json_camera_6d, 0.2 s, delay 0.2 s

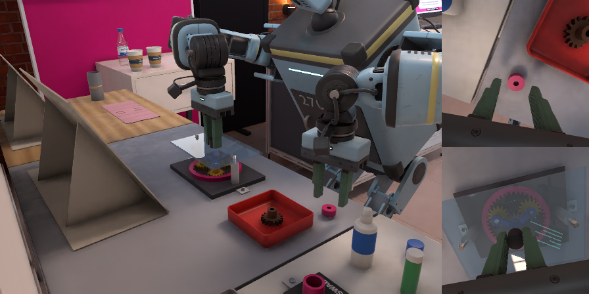R -17 -14 887, 4 92 38, -56 -29 78, 21. L 209 92 715, 4 92 39, -72 -24 66, 41. Base. Camera 413, -4 -92 -38
{"right": {"position": [-0.017, -0.014, 0.887], "rotation": [-0.831, 0.245, -0.500, -0.555, -0.294, 0.778], "gripper": 0.021}, "left": {"position": [0.209, 0.092, 0.715], "rotation": [-0.697, 0.303, -0.650, -0.716, -0.242, 0.655], "gripper": 0.041}, "base": [0.000, 0.000, 0.000]}

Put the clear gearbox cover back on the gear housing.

{"right": {"position": [-0.017, -0.006, 0.891], "rotation": [-0.830, 0.244, -0.501, -0.556, -0.295, 0.777], "gripper": 0.010}, "left": {"position": [0.209, 0.092, 0.715], "rotation": [-0.697, 0.303, -0.650, -0.716, -0.242, 0.655], "gripper": 0.041}, "base": [0.000, 0.000, 0.000]}
